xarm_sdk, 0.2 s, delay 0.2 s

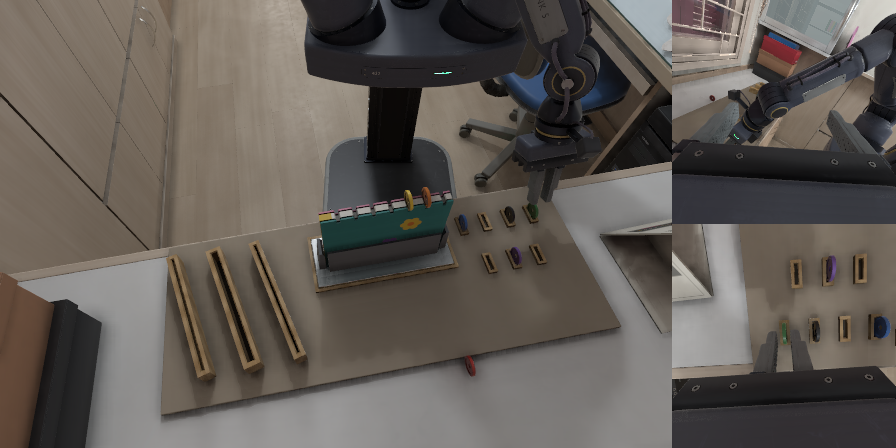R 449 220 67, 34 8 -94, 22 -98 0, 16. L 294 341 339, 48 -88 -7, -83 -47 31, 110. Camera 887 -114 684, -52 -5 -85, -3 100 -4
right.set_servo_cartesian([448.8, 219.9, 66.8, -179.9, -20.2, 12.6])
right.set_gripper_position(120)
left.set_servo_cartesian([293.8, 340.7, 338.5, 102.8, -71.6, 16.3])
left.set_gripper_position(850)

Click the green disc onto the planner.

right.set_servo_cartesian([449.4, 220.7, 38.6, -179.9, -20.2, 12.6])
left.set_servo_cartesian([293.9, 341.0, 338.4, 102.9, -71.7, 16.2])
